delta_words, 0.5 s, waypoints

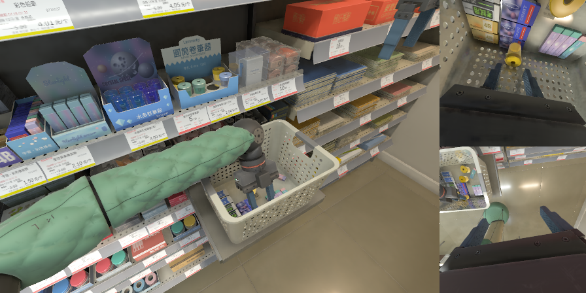R 391 157 469, 0 100 0, 82 0 58, 110. L 99 505 288, 23 87 -44, 89 0 46, 46. Camera 1533, -3 69 73, 100 5 0

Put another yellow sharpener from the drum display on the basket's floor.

R right 0 tipaway 0 L right 3 down 32 near 5
